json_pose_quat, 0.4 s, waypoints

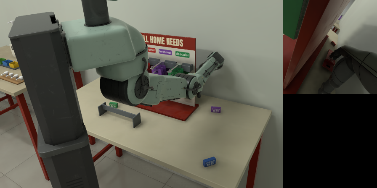R 572 524 801, -6 10 -99, -50 86 12, 115, tips 19 -13 147, 31 125 149, 9 126 149, -13 48 79. Base. Camera -78 -659 1522, 26 84 -47, 94 -34 -9
{"arm": {"position": [0.572, 0.524, 0.801], "rotation": [0.014, 0.259, -0.964, -0.056], "gripper": 0.115, "thumb": [0.019, -0.013, 0.147], "index": [0.031, 0.125, 0.149], "middle": [0.009, 0.126, 0.149], "ring": [-0.013, 0.048, 0.079]}, "base": [0.000, 0.000, 0.000]}

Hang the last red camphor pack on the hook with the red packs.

{"arm": {"position": [0.571, 0.524, 0.793], "thumb": [0.020, -0.013, 0.148], "index": [0.031, 0.125, 0.150], "middle": [0.008, 0.125, 0.150]}}
